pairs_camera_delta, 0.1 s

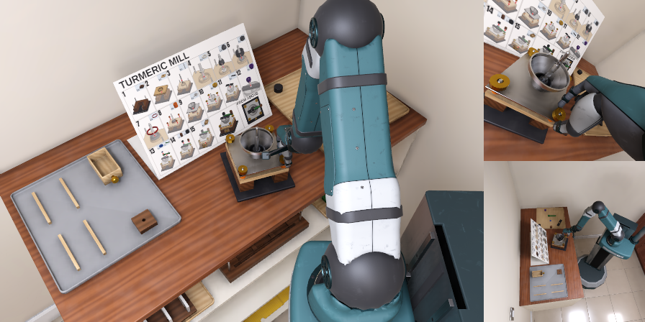R 113 -11 1185, 1 62 78, -11 -78 62, 15, tips 9 25 125, 21 67 126, 7 44 73. Base. Camera 1029, -1 -62 -78

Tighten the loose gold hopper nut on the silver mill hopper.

grip=-11 thumb thumb_x=-10 thumb_y=+8 thumb_z=+0 index index_x=+9 index_y=-8 index_z=+0 middle middle_x=+0 middle_y=+0 middle_z=-1 | base forward=+0 left=+0 turn_left=+0.0
